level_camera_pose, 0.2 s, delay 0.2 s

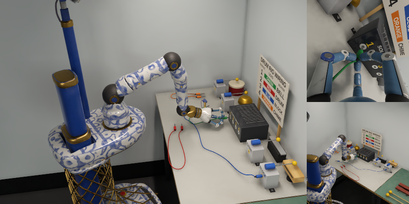R 330 1146 1622, 92 37 11, 28 -46 -84, 9, tips 0 -13 132, 12 7 133, -11 5 132. Base. Camera 1188, -3 53 85, 100 6 0
R582787656592537511528454416009t500500500i500500500m500500500 B500500500

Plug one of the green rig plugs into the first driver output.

R584786656592538511528454416000t500505497i491495494m508497495
